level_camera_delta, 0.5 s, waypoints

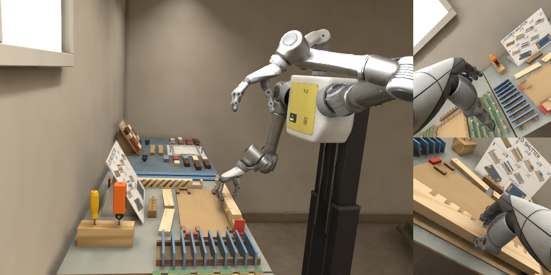R 132 565 1543, 1 100 -1, -99 0 -13, 33, tips 15 26 134, 25 73 135, 6 76 135, -12 75 131. L 160 109 1155, 0 100 0, 100 0 7, 104, tips 9 10 133, 25 -112 135, 6 -113 135, -11 -113 131. Base. Camera 1475, 1 18 98, 100 -6 0

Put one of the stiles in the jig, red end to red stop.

R499512502498501499486t503540484i498478493m499487496r500495499 L500500500500500500500 B500499500
